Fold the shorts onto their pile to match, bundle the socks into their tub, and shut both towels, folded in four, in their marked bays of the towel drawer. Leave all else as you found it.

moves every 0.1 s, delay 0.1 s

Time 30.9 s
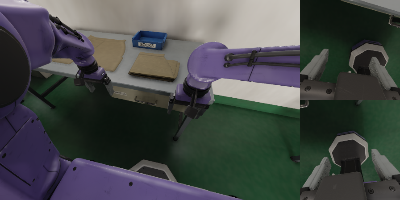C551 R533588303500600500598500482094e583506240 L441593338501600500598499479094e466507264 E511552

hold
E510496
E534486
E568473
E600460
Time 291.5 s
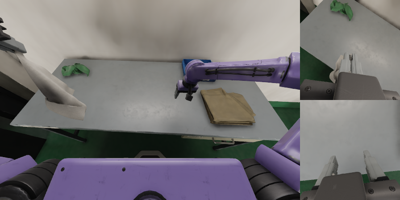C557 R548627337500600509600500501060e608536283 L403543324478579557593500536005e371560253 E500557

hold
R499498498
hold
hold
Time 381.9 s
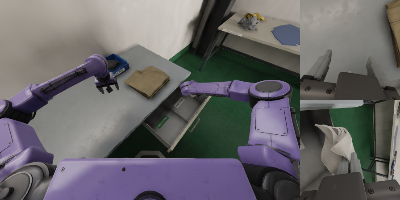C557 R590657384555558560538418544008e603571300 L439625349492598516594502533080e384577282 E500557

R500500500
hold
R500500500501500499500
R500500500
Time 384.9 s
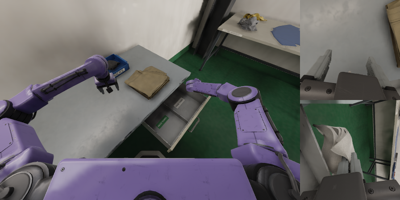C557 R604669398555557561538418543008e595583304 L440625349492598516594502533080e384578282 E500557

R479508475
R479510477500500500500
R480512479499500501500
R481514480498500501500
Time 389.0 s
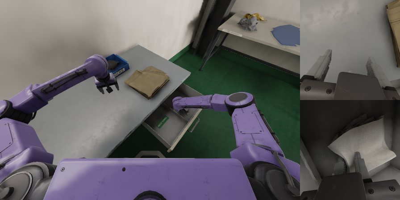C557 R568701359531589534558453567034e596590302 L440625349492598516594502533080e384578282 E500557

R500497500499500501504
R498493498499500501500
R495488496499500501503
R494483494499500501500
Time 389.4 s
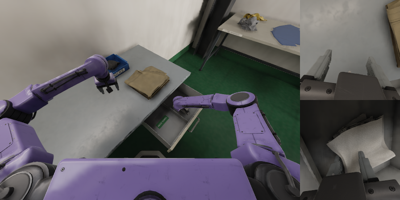C557 R568699359530589533559455567041e597589302 L440625349492598516594502533080e384578282 E500557

R494480493498500501505
R495476493498500502500
R496473493498500502509e514484495
R497470493499500503500
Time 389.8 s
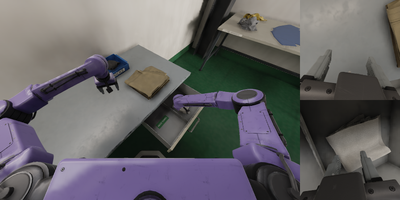C557 R566691356528590532559457568055e600583301 L440625349492598516594502533080e384578282 E500557

R498468493500500503508
R499464492500500504500
R500460491500500504509
R501456490500499504500e526476482
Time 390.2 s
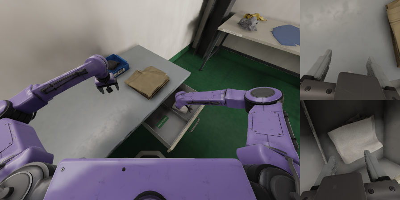C557 R566680354525592532561460568072e606576298 L440625349492598516594502533080e384578282 E500557

R502452488500499504508e527477478
R504448487500499504500e529477474
R505447488500500504500
R504461491
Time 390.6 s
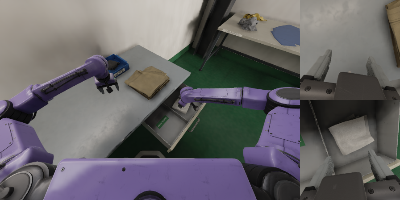C557 R566663350520592533562462569080e616569290 L439626349492598516594502533080e384578282 E500557

R503478495500500501500
hold
hold
hold
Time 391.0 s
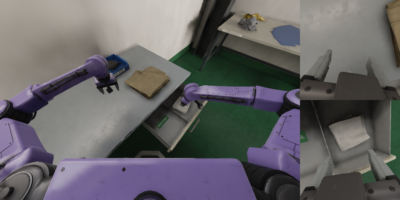C557 R567658348519593533562463569080e618567287 L440626349492598516594502533080e384578282 E500557

R500500500
R506502504498500501495
R518506511493500501500
R529509518489501502490
R535511523486501502500
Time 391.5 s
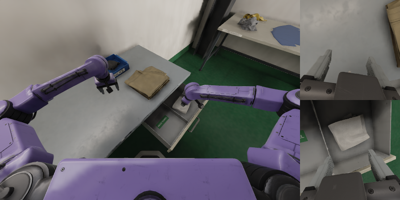C557 R570659350518594529563466570080e618567288 L440625349492598516594502533080e384578282 E500557

R537511524486501503485e495507506
R538510524486501502500e493511508
R539509523486501502495
R539509523486501502500
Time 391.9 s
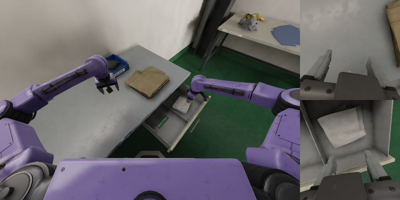C557 R582662358516598513564480574060e616570290 L440625349492598516594502533080e384578282 E500557

R532508520489501502500
R520506512493501501500
hold
hold
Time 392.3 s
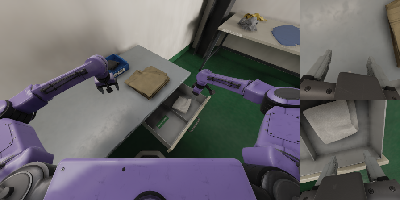C557 R592665364514599500565490575060e611572294 L439625349492598516594502533080e384578282 E500557

hold
R500500500
R499500501501501500495
R496500504503507500500
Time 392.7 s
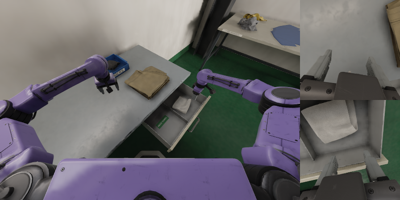C557 R592665364515599500565490575058e611573294 L440625349492598516594502533080e384578282 E500557

R493500506506515501495
R491501508508520501500
R491503509508523501494
R491504511509523500500e494500505
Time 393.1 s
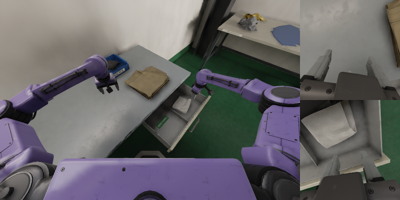C557 R590665366514599504577486563044e610572295 L440625349492598516594502533080e384578282 E500557

R492505511509524500495e494502505
R493507510509523500500e494503505
R493507510509523501495e493502506
R493508509509523501500e492501507
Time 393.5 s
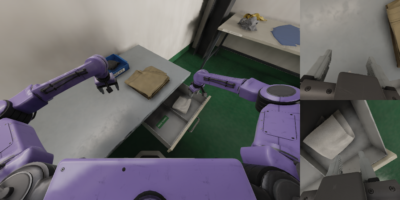C557 R587667370516598510590482538034e608572297 L440625349492598516594502533080e384577282 E500557

R494509509509524501494e491502506
R494510509509523500500e490503507
R495512510509523500495e488504508
R495513510509523500500e487505508
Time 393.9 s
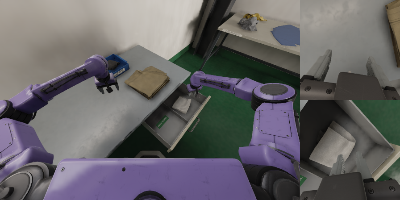C557 R585670374519597515597480511023e605573299 L440625349492598516594502533080e384578282 E500557

R495513510509523500495e487508508
R495513509509523501500e487508508
R496514508509523500495
R496515508509523501500
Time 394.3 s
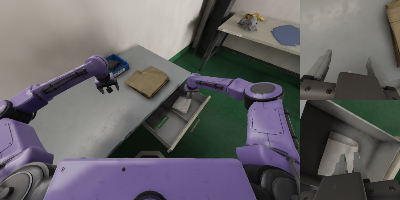C557 R584674377523595519597480483013e600576302 L440625349492598516594502533080e384577282 E500557

R497518509510523501497
R498525510510523502500
R498532511510522502500
R498537511510522502500
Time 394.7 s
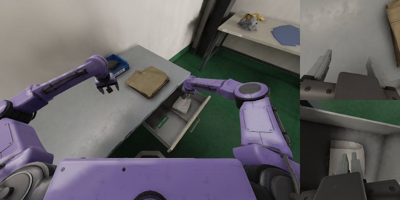C557 R583681381527594523588485456010e593581305 L440625349492598516594502533080e384578282 E500557

R499539509510521502500e475533503
R499535506509517502500
R500529504507512502503
R500524502504507501503
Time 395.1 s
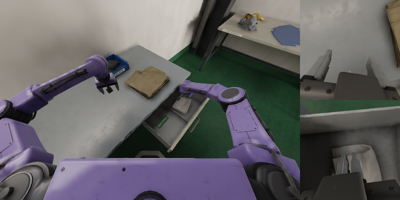C557 R583693384530592525576493436010e586591306 L440625349492598516594502533080e384578282 E500557

R501521500502503500495
R500518499
R500514500
R500509500
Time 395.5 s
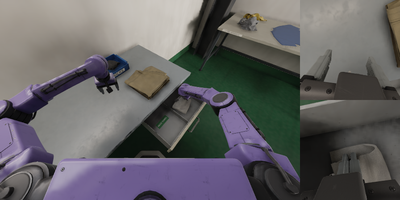C557 R583700384531591526573495432006e581597305 L440625349492598516594502533080e384578282 E500557

hold
hold
hold
R500501500
R500503500500500500512
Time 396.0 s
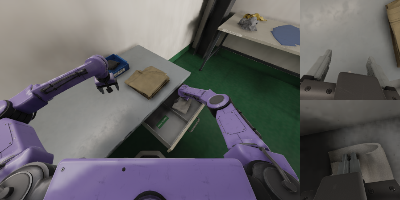C557 R583702384531591527574495432006e581598305 L440625349492598516594502533080e384578282 E500557

R502503498
R503502496500500501515
R506501494
R507500493500500500512
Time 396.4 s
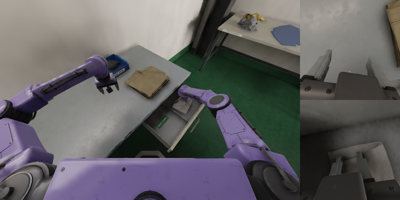C557 R584702383531591527574495433029e582597305 L440625349492598516594502533080e384578282 E500557

R507500494
R507501494500500500512
R507501494
R507500494500500500512
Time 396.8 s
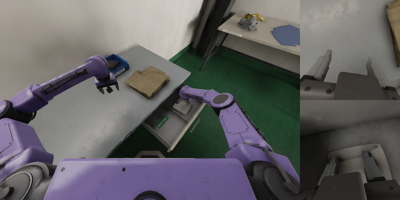C557 R586702381531591527574495433053e585596305 L440625349492598516594502533080e384578282 E500557

R507500494
R506500494500500500511
R506501494
R505500494
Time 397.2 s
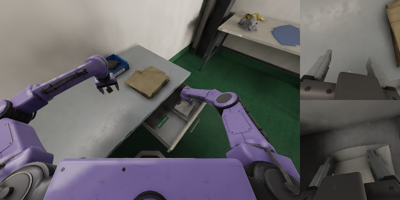C557 R588702379531591527574495433076e587594304 L440625349492598516594502533080e384578282 E500557

R504500495
hold
hold
hold
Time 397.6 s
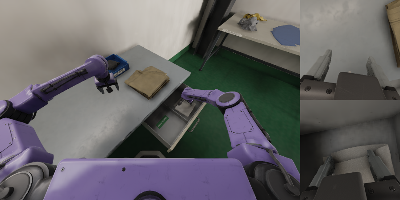C557 R589702378531591527574495432076e588593304 L440625349492598516594502533080e384578282 E500557

R499492499e507495499
R498484498
R497476498
R496474497499499500500
R497473497497497500500
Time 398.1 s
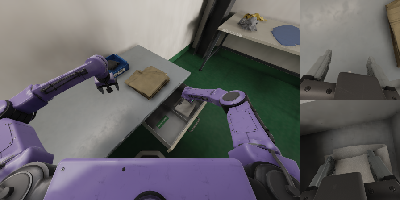C557 R588697378531591527574495433076e592587304 L439625349492598516594502533080e384578282 E500557

R498474498495493500504
R500473498493488501500
R501474498491484501500
R501474497490482501500e517487493
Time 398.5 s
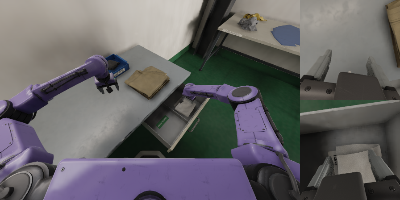C557 R588688377528593525579492440080e597580303 L440625349492598516594502533080e384578282 E500557

R501474496489482501500
R501475495489482501500
R503475495489482501500
R503474494489481501500
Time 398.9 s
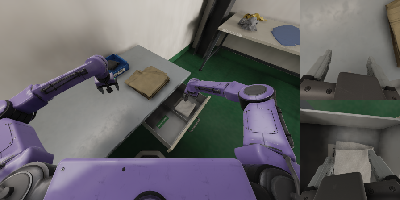C557 R588680375523596519590487459080e602576301 L440625349492598516594502533080e384578282 E500557

R504473493489481500500
R504472492489481500500
R504472491488481500500
R506473492488482501500e510492492
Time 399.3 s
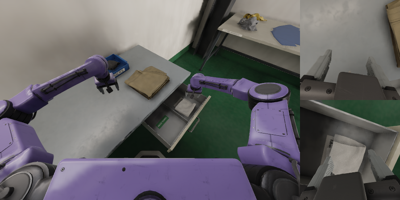C557 R589671373519597511597483482080e605572299 L440625349492598516594502533080e384578282 E500557

R506475493489483501500
R505483495492488501500
R503491497
hold
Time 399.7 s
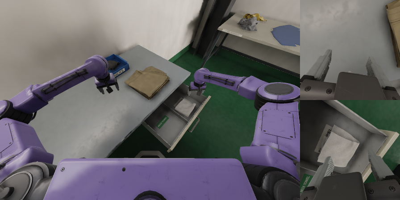C557 R590664370517599504599483501080e607571297 L440626349492598516594502533080e384578282 E500557

hold
hold
R490484497502500501500
R480469494504500502500
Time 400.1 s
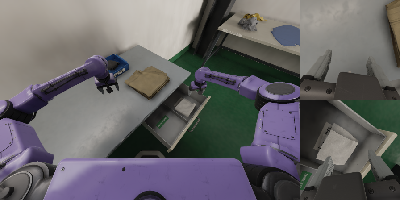C557 R590663370517599503599483502080e608570297 L440626349492598516594502533080e384578282 E500557

R470457491505499502500
R466455488505499503500e511475487
R464456486505499503500e509477488
R463458485505500503503e508480488
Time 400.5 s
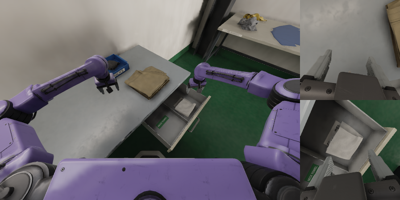C557 R580648366514599510599486502080e612561293 L440625349492598516594502533080e384578282 E500557

R461461484504500504500e505480490
R460464482503500504493e503483492
R458466482502499505500
R457468481502499505497
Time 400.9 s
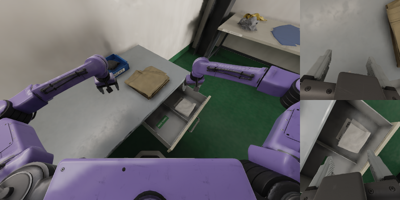C557 R567636361509599514600490502076e613555290 L440625349492598516594502533080e384578282 E500557

R455469481502500506500
R454471480501500505497e493484500
R452473479501500505500e492484501
R455476479501499505500e491488503
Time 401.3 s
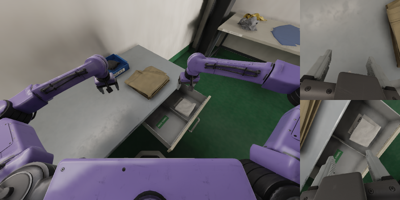C557 R552626354503599516600496502070e611549290 L440625349492598516594502533080e384578282 E500557

R467482485
hold
R494497497
hold
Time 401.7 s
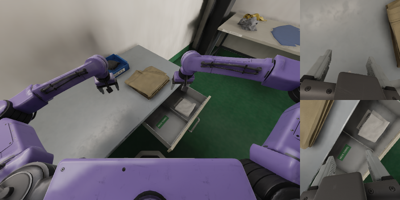C557 R544621350500599517600499503070e609547290 L440625349492598516594502533080e384578282 E500557

hold
R500500500
B497500500
B490500500
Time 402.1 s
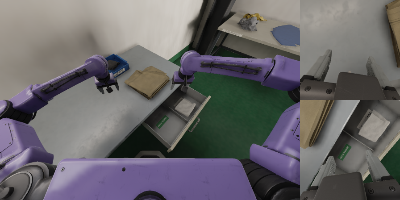C557 R543622350500599517600499503070e609547290 L440625349492598516594502533080e384578282 E500557

B479500500
B467500500
B456500500
B447500500
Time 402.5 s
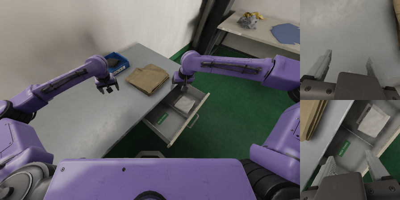C557 R543622350500599517600499503070e609547289 L440626348492599515594502533080e384578281 E500557

B440500500
B436500500
B433500500
B432500500
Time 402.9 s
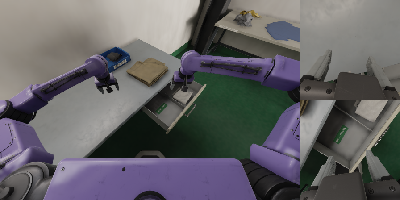C557 R543622350500599517600499503070e609547290 L440625349492598516594502533080e384578282 E500557

B432500501
B436500501
B442500500
B450500500
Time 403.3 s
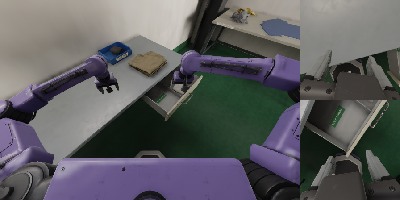C557 R543621351500598517600499503070e609547291 L440625349492598516594502533080e384578283 E500557

B458500500
B468500500
B480500500
hold
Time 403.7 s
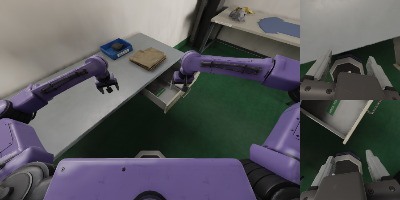C557 R543621351500598517600499503070e609547291 L440625349492598516594502533080e384578283 E500557

B499500504
B500500511
B500500519
B500500527
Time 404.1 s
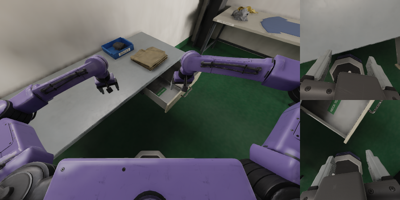C557 R543622350500599517600500503070e609547289 L439626348492599515594502533080e384578281 E500557

R498498498 L498499498 B500500535
B500500542
B500500549
L499500500 B500500555
